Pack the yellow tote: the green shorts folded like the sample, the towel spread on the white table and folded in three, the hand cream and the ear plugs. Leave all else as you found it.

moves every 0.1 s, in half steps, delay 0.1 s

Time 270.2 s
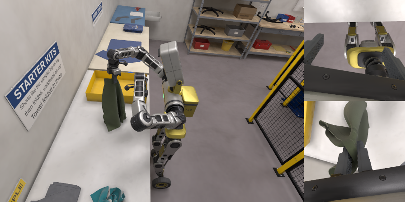C543 R453689497500600500559500419011e493656553 L503697451509600498524500597107e504656381

hold
hold
hold
hold
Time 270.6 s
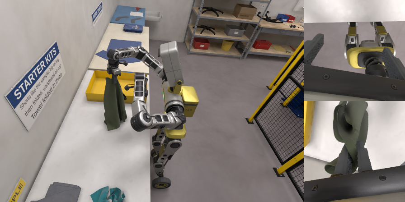C543 R453689497500600500559500419011e493656553 L503697451509600498524500597107e504656381

hold
hold
hold
hold
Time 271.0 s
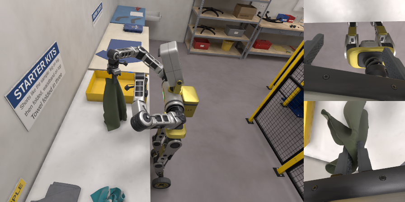C543 R453689497500600500559500419011e493656553 L503697451509600498524500597107e504656381

hold
hold
hold
hold
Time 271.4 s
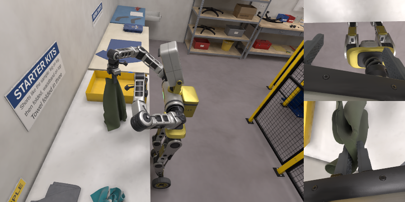C543 R453689497500600500559500419011e493656553 L503697451509600498524500597107e504656381

hold
hold
hold
hold
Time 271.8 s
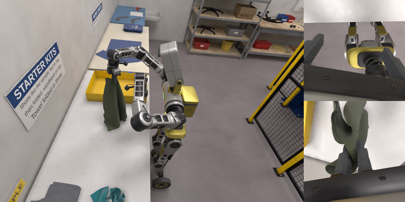C543 R453689497500600500559500419011e493656553 L503697451509600498524500597107e504656381

hold
hold
hold
hold
